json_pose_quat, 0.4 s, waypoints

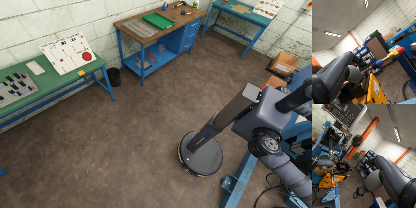R 710 -203 545, 33 47 -82, 47 67 58, 96, tips 15 -12 123, 21 106 124, 4 106 125, -13 107 122, -28 104 102. L 766 62 280, 71 -8 -70, -70 5 -71, 4, tips 15 -37 124, 23 -56 125, 7 -56 125, -10 -40 59, -20 -38 54. Base. Camera -287 -751 1050, -29 48 -83, 78 62 8
{"right": {"position": [0.710, -0.203, 0.545], "rotation": [0.090, 0.289, 0.908, 0.288], "gripper": 0.096, "thumb": [0.015, -0.012, 0.123], "index": [0.021, 0.106, 0.124], "middle": [0.004, 0.106, 0.125], "ring": [-0.013, 0.107, 0.122], "little": [-0.028, 0.104, 0.102]}, "left": {"position": [0.766, 0.062, 0.280], "rotation": [0.250, -0.626, 0.679, -0.292], "gripper": 0.004, "thumb": [0.015, -0.037, 0.124], "index": [0.023, -0.056, 0.125], "middle": [0.007, -0.056, 0.125], "ring": [-0.010, -0.040, 0.059], "little": [-0.020, -0.038, 0.054]}, "base": [0.000, 0.000, 0.000]}

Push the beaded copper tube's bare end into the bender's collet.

{"right": {"rotation": [0.088, 0.292, 0.909, 0.285]}, "left": {"position": [0.768, 0.087, 0.280], "rotation": [0.253, -0.623, 0.681, -0.290], "gripper": 0.000, "thumb": [0.017, -0.053, 0.118], "index": [0.022, -0.048, 0.122], "middle": [0.006, -0.048, 0.121]}, "base": [0.000, 0.000, -0.001]}
